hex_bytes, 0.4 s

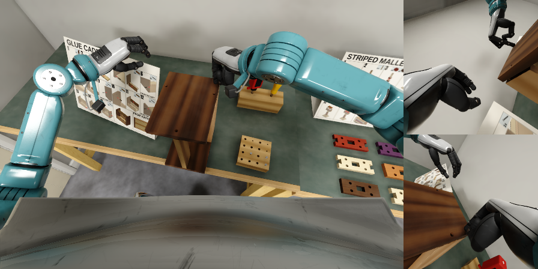R 44 373 373, -16 97 17, -45 -23 86, 0, tips 21 45 80, 17 48 124, 6 44 74. L -175 352 439, 42 65 63, -62 72 -32, 21, tips 15 -29 124, 21 -64 126, 4 -65 125. Base. Head 0 62. Camera 1479, 0 88 47, 100 0 0

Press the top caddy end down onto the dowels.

8007F0883800800800FFF800800800800800800800800800800800800800800800C76800800800800800800800800800800800800800800
